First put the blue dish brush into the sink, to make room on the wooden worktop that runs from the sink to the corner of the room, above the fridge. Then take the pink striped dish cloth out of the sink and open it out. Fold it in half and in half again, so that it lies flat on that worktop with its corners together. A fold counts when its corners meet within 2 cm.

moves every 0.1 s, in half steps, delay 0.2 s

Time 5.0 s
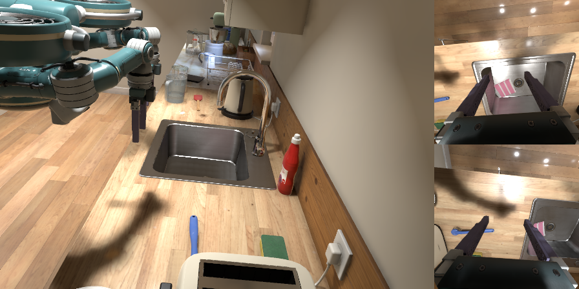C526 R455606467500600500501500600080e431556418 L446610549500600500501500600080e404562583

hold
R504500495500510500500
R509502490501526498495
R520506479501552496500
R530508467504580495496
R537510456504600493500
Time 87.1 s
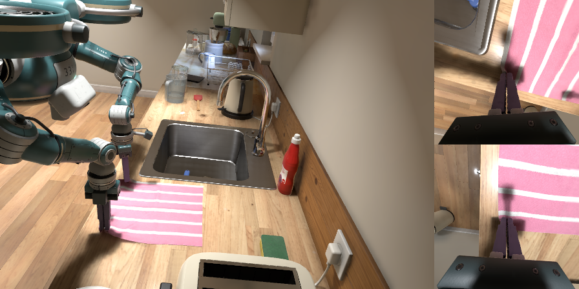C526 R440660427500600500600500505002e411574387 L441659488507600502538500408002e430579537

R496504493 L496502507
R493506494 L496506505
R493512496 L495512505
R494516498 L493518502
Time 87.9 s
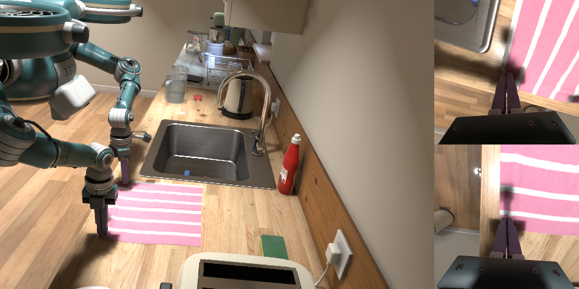C526 R439663426500600500600500505002e410575387 L439663489506600503538501408002e429580538

R492502500 L495504505
R490502499499500502519 L492504508500500500519
R488502499 L489504509
R488502499500500500517 L490502508500500500517
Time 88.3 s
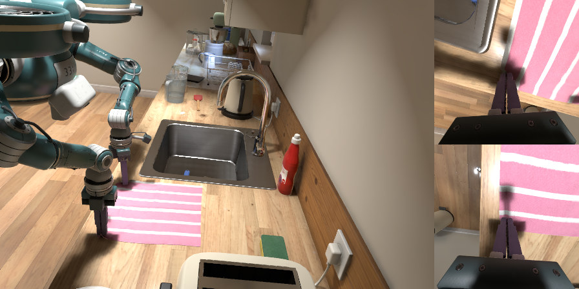C526 R438664426501600500600499505006e410576387 L439664489506600503538500408007e429581538

R488502499 L490502508
R488502499 L492502508
R490502499 L492502506
R492502500 L493502504
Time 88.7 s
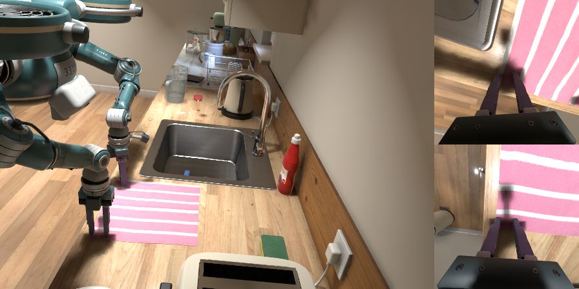C526 R436664426501600500600499505028e409576386 L437664490506600503538500408027e429581539

R492502498 L491502504
R492502498
hold
R498498499 L498498501
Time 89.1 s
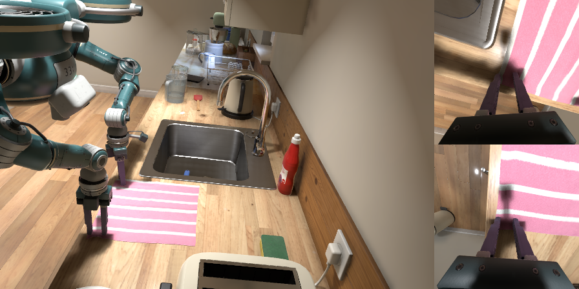C526 R435664426500600500600500505028e408576386 L436664491506600503538500408028e429581540

R498490499 L498490501
R504476499500500500508 L504476501500500500508
R513462499 L513460499
R524454502500500500518e509474498 L523454498500500500518
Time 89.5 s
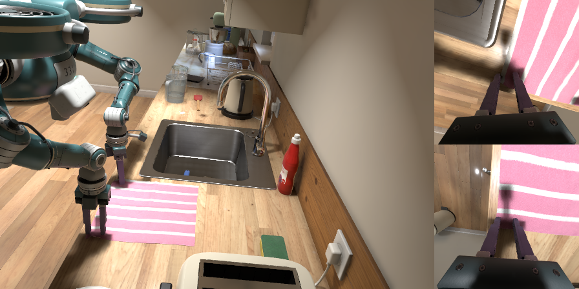C526 R434663426500600500600500505028e408576385 L435663491506600503538500408028e429581540

R533452507e515474504 L533454492
R533464507e516484509 L533464492
R519480505e509490505
hold
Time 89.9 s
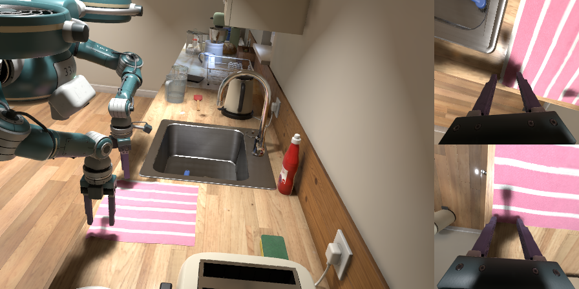C526 R439654426500600500600500505046e409571385 L440654491506600503538500408046e430576541

hold
L500500500
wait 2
R504502499500516500500 L505500497498492499500
R510502501498536499500 L511502497496484501500
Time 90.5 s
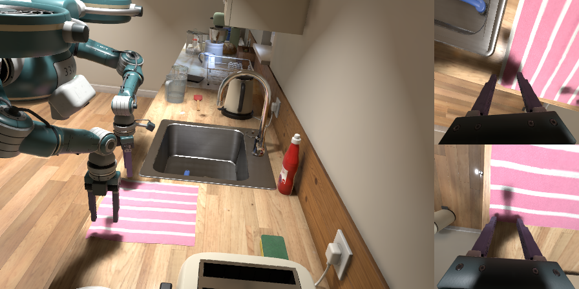C526 R440653427500600500600500505046e410570386 L441653490506600503538500408046e431574541

R520502503496566499500 L521504493493470504500
R525502507494588498500 L528504489490458508500
R529504508494602498500 L533504484487450509500
R529504508493606496500 L535504485487448509500
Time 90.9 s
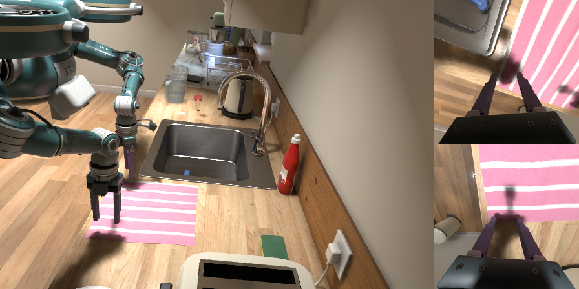C526 R442653427500600499599500483046e412571387 L443653490504600501547499412046e431575541

R528504505493608494500 L535504485488448507500
R529502506492610492500 L535502485488448507500
R529502506492610492500e520508526 L535502485486448506500
R529502506492608490500 L539504486486448506500
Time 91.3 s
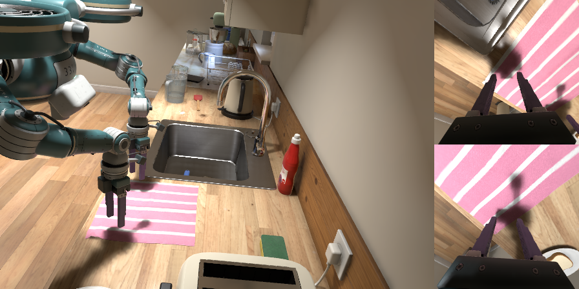C526 R448654428500600494565496424046e415574391 L450654487500600493574496433046e430578540

R529502506493608488500 L537504485485448508500e500506492
R529502508494608486500 L538504483487448509500
R529504508494606486500 L538502483488448507500
R527504507494608486500 L535502485488450507500
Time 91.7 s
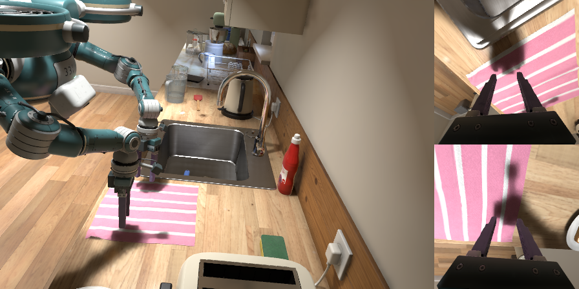C526 R453654429500599489497489401046e419576397 L457654484498599484593496464046e430580539

R529504506494608484500 L527502491490462506500
R529502506492606483500 L521502493493474502500
R529502506493606481500
R527502507493602481500
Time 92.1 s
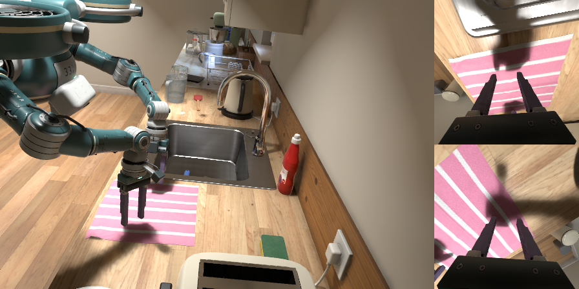C526 R459655431500599485431489428046e421579402 L464655481500597476600499495046e429581536

R521502506494582484500 L500500500500500500500
R515502504495558488500
R508502502498530493500
hold
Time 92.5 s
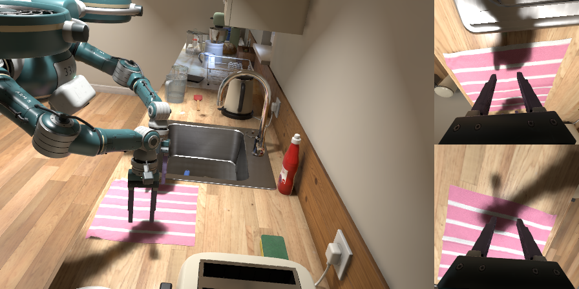C526 R464655432500598480401497486046e424582409 L465655480501597474600499501046e429581536

hold
R500500500500500500500
hold
R500504500 L500504500
R500510500 L500512500
R501522498 L501524498
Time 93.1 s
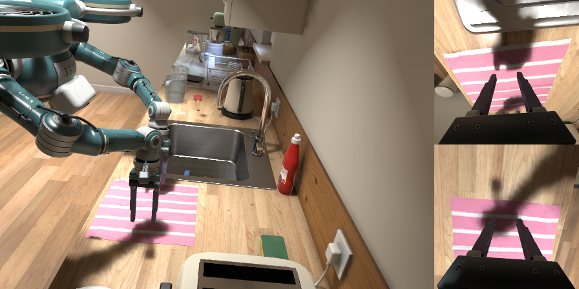C526 R465655432500598479400500500046e424582410 L465655480501597474600499501046e429581536

R502532501 L499534498
R500534500 L498534499499500502500
R500528500 L500530500
R500518500 L502520501
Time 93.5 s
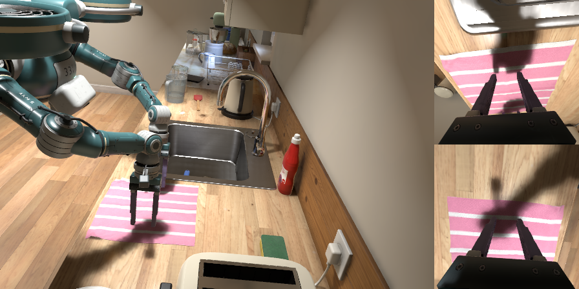C526 R465659432500598479400500499046e424584412 L465659480501597474600500501046e428583534

R502512501 L501514498
R500508500
hold
hold
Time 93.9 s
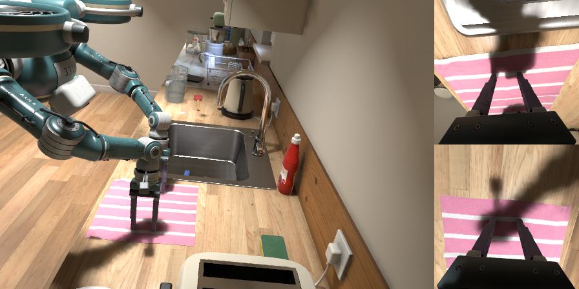C526 R465663432500598479400500499046e423585414 L465663480500597474600500501046e427586532

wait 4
R498504499500500500490 L498504501501500498490
R498506499500500500490 L498504501501500498490
R498506499500500500490 L499506502500500500490
hold
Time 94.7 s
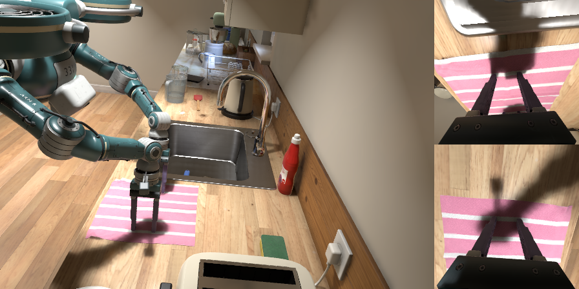C526 R465664432500598479400500499046e423586414 L465663480500597474600500501046e427586532

R496506499500500500490 L499504502500500500490
R496504499500500500490 L496504501500500500490
R496504499499500502490 L498504501500500500490
R496506499499500502490 L498504501500500500490
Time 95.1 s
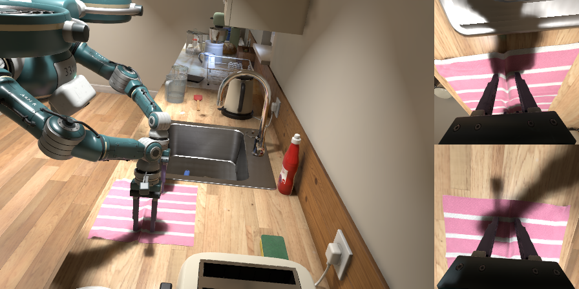C526 R466664432500598479400500499036e423586414 L465663480500596474600500500036e427586532

L498504501500500500490
R496506501500500500490 L498504501500500500490
R496506501500500500490 L497504503502498501492
R496504499500500500491 L497504503502498501493
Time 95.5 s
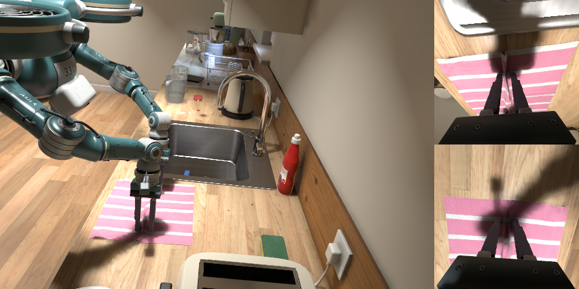C526 R466664432500598479400500499026e423586414 L465663480500596473600500500017e427586532

R496504499499500502492
hold
R496506499500500500495
hold
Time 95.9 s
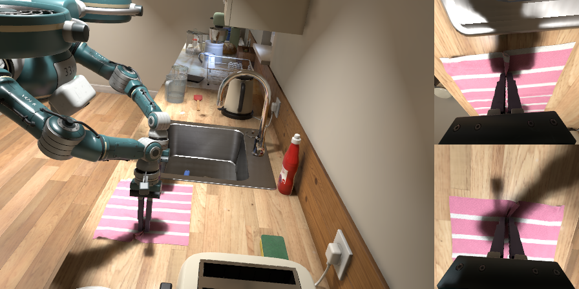C526 R466664432500598479400500499007e423586414 L465663480500596474600500501004e427586532

R498504499
R498500499 L499500502
R498492499 L499492502
R498476499 L499474502500500500495
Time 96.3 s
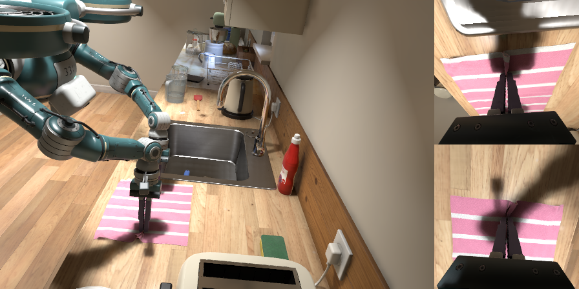C526 R466664432501598479400500499003e423586414 L465663480500597474600500501004e427586532

R500462500 L500462500
R500470500 L500470500
hold
hold
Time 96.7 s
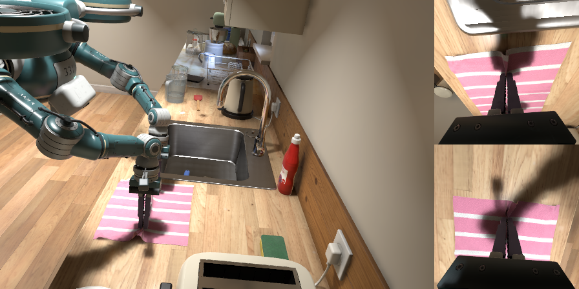C526 R465660432501598479400501499003e424584412 L465659480500597474600500501003e428584534

hold
hold
R500500500
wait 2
R501490498499498502500 L499490498
R504478495499496502500 L496478493501496504500
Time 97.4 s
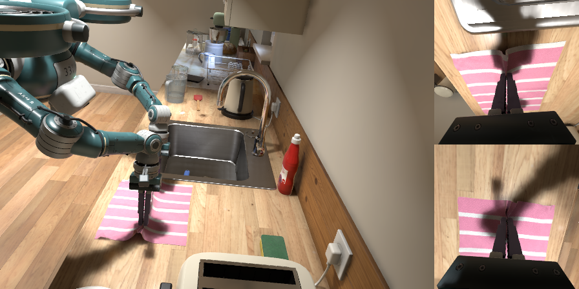C526 R465658432500598479400500499003e424583411 L465658480500597474600500501002e428583535

R509456488498492501500 L494458486502492509500
R515442481497488503500 L489442478502488515500e512470487
R522436479495480503500 L485438473502482517500e512468485
R526440482493474502500 L479442469501474519500e511470484
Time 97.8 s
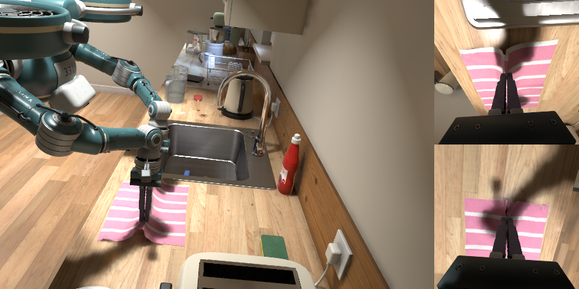C526 R466652431500598478400499495003e424581410 L464652478498597474600503505002e429581534

R527448485491466502500 L474450466501466521500e506480485
R531454484489458501500 L471452463500460523500e506480487
R533456484489454501500 L469456461498458522500
R535458487489454501500 L468456458498458522500
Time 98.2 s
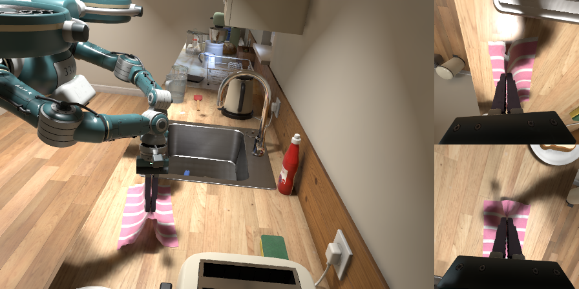C526 R471641427503597474403497477003e426575409 L460641472490596474596516523002e431576532

R534460489489456501500 L468458456498458522500
R534462489490456499500 L469460452498458522500
R532466490490454497500 L472466451494458521500
R529470493492454498500 L473470447492458521500
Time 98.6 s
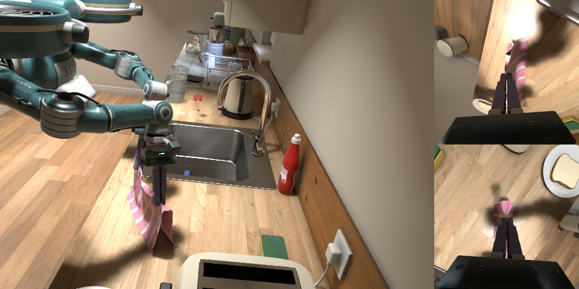C526 R478633425511595470414494449003e428570409 L454633464485594469582529549002e432573529

R528474497493454496500 L475474446488458520500
R528476497491454494500 L478478442486458519500
R525480499491454494500 L481480441485458519500
R522484502491454495500 L481482441485458519500
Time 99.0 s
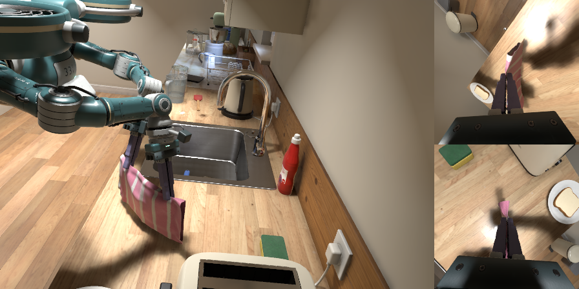C526 R484627423523593470434492425003e427567407 L449627454482590460561542567002e432573527

R520484501491454495500e493484481 L483484441485458517500
R518486503493454496500 L486486444487458517500
R516490502493456494500 L489490443486462515500
R515492504495458495500 L490492439482464512500e494514490
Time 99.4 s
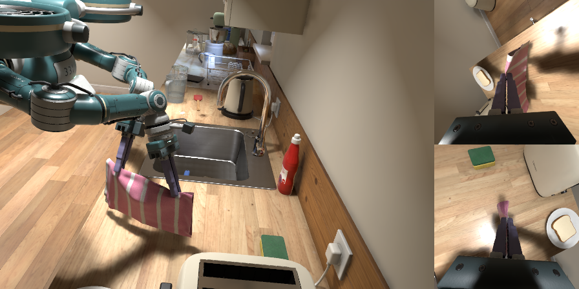C526 R488624423535590473460488409003e426564404 L445624442485583446534555576002e431575525

R512496503496460493500 L492496438481466509500e494512490
R509500506496460493500 L493498442481466507500e493516488
R505512514498468493500 L496510462486472506500e491522495
R504526524499476496500 L497526487490478506500e492524508
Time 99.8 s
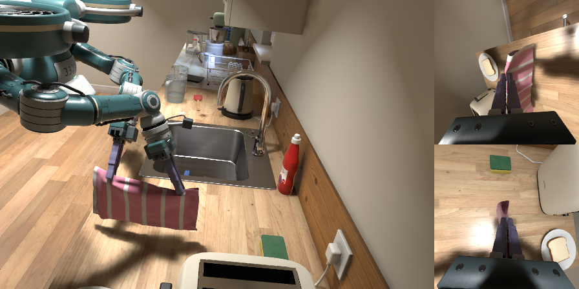C526 R491622424545587481486486402003e423563399 L443622430494576435511565575002e430577523

R503538534502488499500 L500540515497488503500e492526521
R502546540504494499500 L499546533502496501500e492524529
R501548548504498499500 L500548546504500499500e492522535
R500546552507500498500 L498548553506500500500e493518542
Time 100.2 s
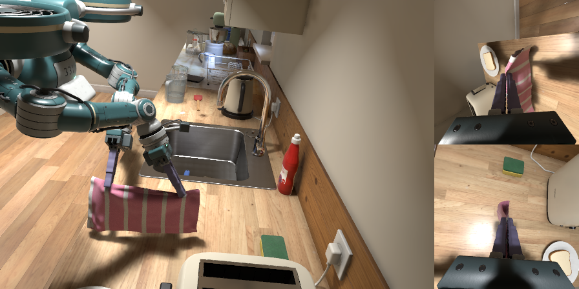C526 R491628429549586488500486401003e422565398 L443628429500572431500569572002e429582524

R500544560507500498500 L500546562506500502500e493514548
R499544564506500500500 L499544566506502502500
R500544568506500500500 L498542568506502502500
R501542566506500500500 L499544566506500500500
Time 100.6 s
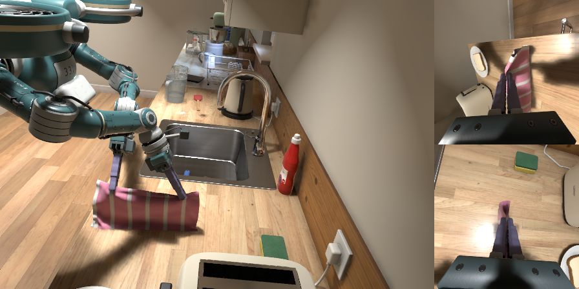C526 R491637440550586491501490401003e425570404 L443637439501574433500567574002e427586531

R501544565506500500500 L499546566506500500500
R501548565506500500500 L499548564506500500500
R499550564 L499550564506500502500
R500550562504500499500 L498550560506500502500
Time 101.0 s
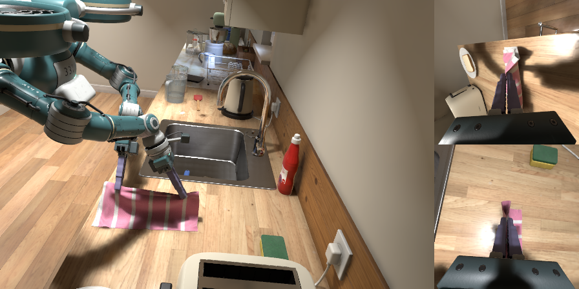C526 R491645452549587494500493400003e428576414 L443645452501577436500564577002e425588541

R499546556 L499544556
R501542550502500499500 L500540552
R501536544 L500532546
R499534541 L499530541
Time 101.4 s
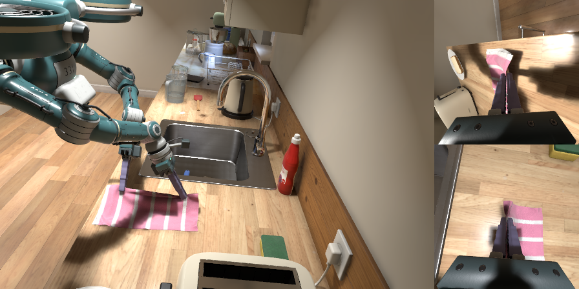C526 R491655464549587496500496400003e428582426 L443654464500579438500562579002e421590549

R500526531 L500520531
R501516521 L501514521
R501508511 L499506510
hold
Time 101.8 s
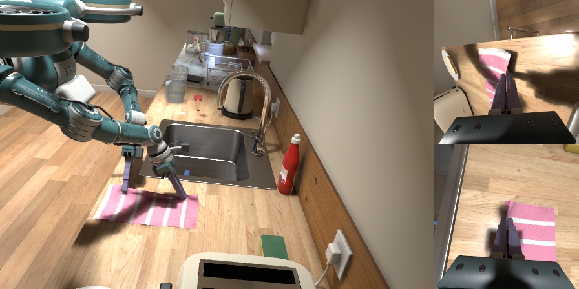C526 R491661471550587497500496400003e426586437 L443659471500579438500562579002e418592553

hold
hold
R500498500500500500513 L501498498500500500514
R502496501
L500498500
